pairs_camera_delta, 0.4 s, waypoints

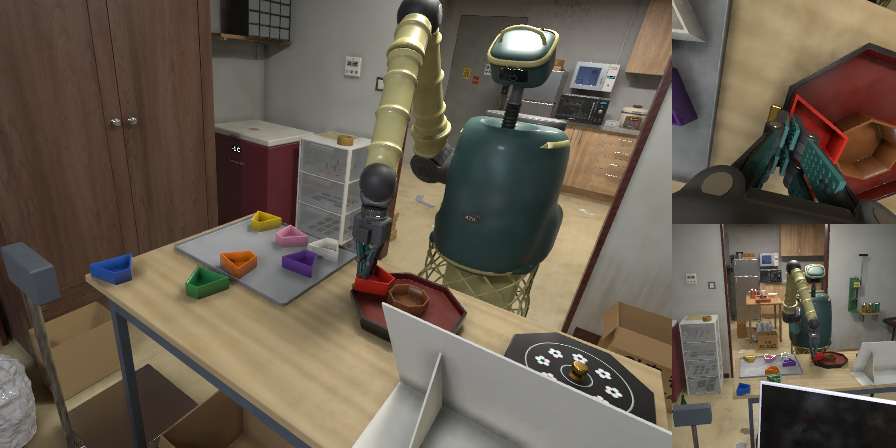R 77 115 978, -9 91 40, 82 29 -49, 2. Camera 565, 9 -91 -40

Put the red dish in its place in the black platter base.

position x=-1 y=+16 z=+6 rotation rx=-0.1 ry=+0.0 rz=+0.0 grip=-2
